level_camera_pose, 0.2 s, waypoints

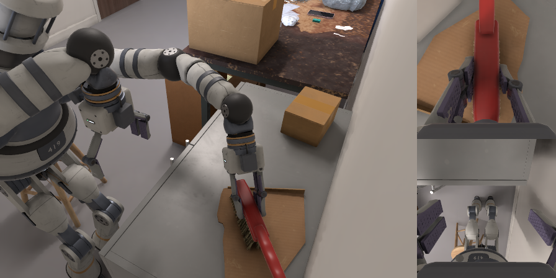R -183 449 430, 0 100 0, -47 0 -88, 120. L 91 592 395, 14 82 -56, -97 0 -24, 35. Camera 646, 0 69 73, 100 1 0
R454612358500600500453500412120 L523648349514582444403500476035

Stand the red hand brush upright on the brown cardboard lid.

L523648349514582444403500476050
